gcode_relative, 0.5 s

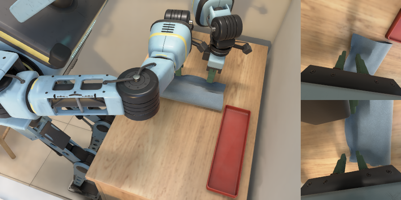R 442 134 44, 10 5 -99, 3 -100 -5, 31. L 556 129 47, -5 0 -100, -1 -100 0, 30. Base. Camera 538 -565 771, -17 58 -79, 96 27 -1

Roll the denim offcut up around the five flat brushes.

T1 G91 G1 X1.5 Y-8.9 Z26.0 A-1.7 B1.0 C16.6 S38.2
T2 G91 G1 X29.6 Y33.1 Z54.4 A-0.3 B-0.8 C0.0 S30.4
